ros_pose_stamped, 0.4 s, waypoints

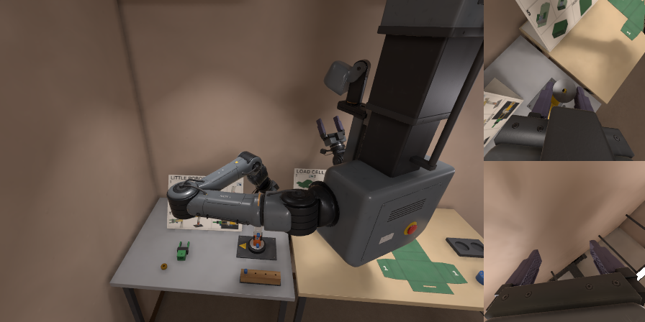R 503 -248 600, 68 0 73, 0 100 0, 94. L 362 98 306, 1 -51 -86, -100 -4 1, 43. Base. Camera -361 591 1017, 79 -35 -50, -40 -92 1
right_pose: {position: {x: 0.5025, y: -0.2475, z: 0.6001}, orientation: {x: 0.002, y: 0.366, z: 0.000, w: 0.930}}
right_gripper: {position: 0.0940}
left_pose: {position: {x: 0.3615, y: 0.0982, z: 0.3065}, orientation: {x: 0.697, y: -0.666, z: 0.189, w: 0.188}}
left_gripper: {position: 0.0434}
base: {forward: 0.0000, left: 0.0000, turn_left: 0.000}

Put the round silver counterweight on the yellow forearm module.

right_pose: {position: {x: 0.5025, y: -0.2473, z: 0.6000}, orientation: {x: 0.002, y: 0.366, z: 0.000, w: 0.931}}
left_pose: {position: {x: 0.3617, y: 0.0994, z: 0.3025}, orientation: {x: 0.697, y: -0.666, z: 0.190, w: 0.188}}
left_gripper: {position: 0.0336}
